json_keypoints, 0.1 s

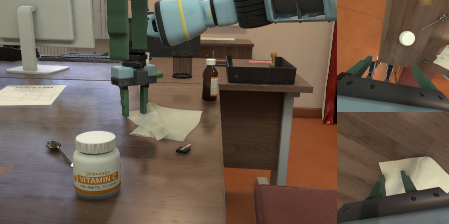R 580 -570 13, 0 0 -100, -76 -65 0, 43. L 481 -73 236, 0 0 -100, 0 -100 0, 110. Camera 378 409 283, 11 -96 -26, -99 -11 1
{"right": {"points": [579.6, -570.9, 133.3, 604.1, -550.0, 13.4, 556.0, -591.0, 13.1]}, "left": {"points": [481.3, -72.6, 356.5, 481.4, -137.7, 236.5, 481.3, -7.7, 236.4]}}

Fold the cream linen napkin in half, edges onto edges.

{"right": {"points": [579.2, -570.9, 130.8, 603.7, -550.3, 10.9, 555.6, -591.2, 10.7]}, "left": {"points": [481.6, -72.9, 356.1, 481.6, -137.8, 236.1, 481.6, -7.8, 236.1]}}
